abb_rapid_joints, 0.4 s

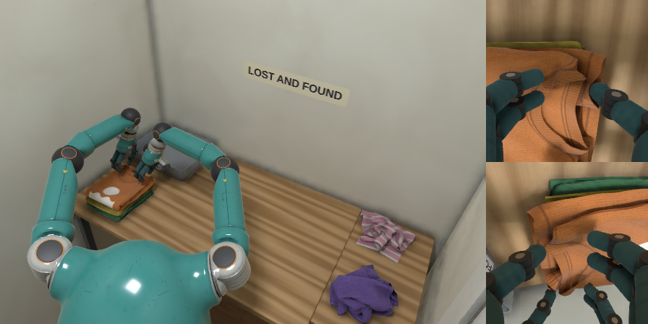R joints 130 29 -83 57 113 -70 -95, 616 119 895, 6 40 -92, -87 47 15, 38, tips 0 -29 146, 12 27 147, -12 27 147. L joints 133 44 -100 49 -78 96 1, 669 218 893, -3 25 -97, 87 -47 -15, 43, tips 0 31 145, 12 -29 146, -12 -29 147. Torso joints 335. Base. Camera -511 -250 1885, 78 -1 -63, 2 -100 4
T_ROB_R: MoveAbsJ [130.2,28.9,-83.0,57.5,112.8,-69.7,-95.3], vmax, fine, tool0;
T_ROB_R: g_MoveTo 38.4;
T_ROB_R: Set_thumb [0.0,-28.6,145.8];
T_ROB_R: Set_index [11.5,26.8,147.2];
T_ROB_R: Set_middle [-11.5,26.8,146.8];
T_ROB_L: MoveAbsJ [132.6,44.1,-99.7,49.3,-77.6,96.1,1.1], vmax, fine, tool0;
T_ROB_L: g_MoveTo 43.0;
T_ROB_L: Set_thumb [0.0,30.8,145.4];
T_ROB_L: Set_index [11.5,-29.3,146.3];
T_ROB_L: Set_middle [-11.5,-29.3,146.8];
Set_torso [335.2];
Set_base [0.0,0.0,0.0];

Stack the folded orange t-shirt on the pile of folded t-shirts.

T_ROB_R: MoveAbsJ [131.3,28.9,-83.9,56.3,109.8,-69.5,-96.6], vmax, fine, tool0;
T_ROB_R: g_MoveTo 52.7;
T_ROB_R: Set_thumb [0.0,-36.4,145.8];
T_ROB_R: Set_index [11.5,34.7,147.2];
T_ROB_R: Set_middle [-11.5,34.7,146.8];
T_ROB_L: MoveAbsJ [132.9,43.4,-98.6,47.6,-78.5,92.7,1.3], vmax, fine, tool0;
T_ROB_L: g_MoveTo 54.8;
T_ROB_L: Set_thumb [0.0,37.2,145.4];
T_ROB_L: Set_index [11.5,-35.1,146.3];
T_ROB_L: Set_middle [-11.5,-34.9,146.8];
Set_base [0.1,0.0,0.0];
